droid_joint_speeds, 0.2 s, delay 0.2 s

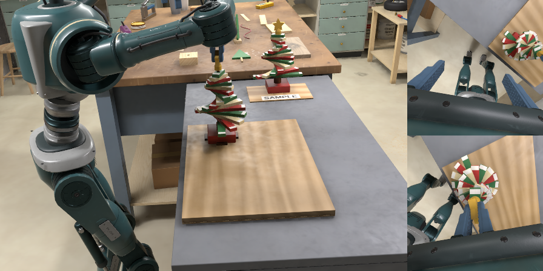R joints 105 35 -90 100 -76 96 12, 442 -124 294, -1 0 -100, 81 -58 0, 12. L joints 113 30 -75 95 -66 114 -107, 401 111 430, 0 0 -100, 0 -100 0, 110. Torso joints 461. Base. Camera -139 -1273 708, 36 81 -47, 90 -44 -7

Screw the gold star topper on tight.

[0.16, -0.04, -0.22, -0.02, 0.11, -0.10, 2.00, 0.94, -0.01, 0.01, 0.00, 0.01, 0.00, -0.01, 0.00, 0.00, 0.003, 0.000, 0.000, 0.00]
